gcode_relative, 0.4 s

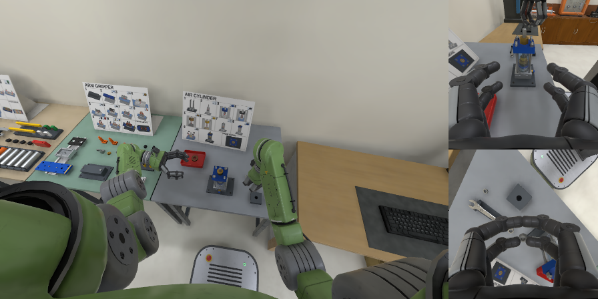R 420 -85 157, 0 0 -100, -68 73 0, 0, tips 18 -5 129, 18 4 130, -18 11 131, -18 -12 131. L 461 259 160, 0 -97 -26, -100 0 0, 72, tips 18 44 147, 18 -44 147, -18 -43 147, -18 44 146. Base. Camera 105 12 832, 58 8 -81, 14 -99 0

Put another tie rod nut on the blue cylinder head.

T1 G91 G1 X2.9 Y44.7 Z16.1 A-0.1 B0.2 C16.0 S0.0
T1 M100 (thumb) 0.0 1.1 -1.0
T1 M100 (index) 0.0 -2.0 -2.0
T1 M100 (middle) 0.0 -2.0 -2.0
T1 M100 (ring) 0.0 2.0 -2.0
T2 G91 G1 X0.0 Y0.0 Z0.0 A0.0 B0.0 C0.0 S71.9
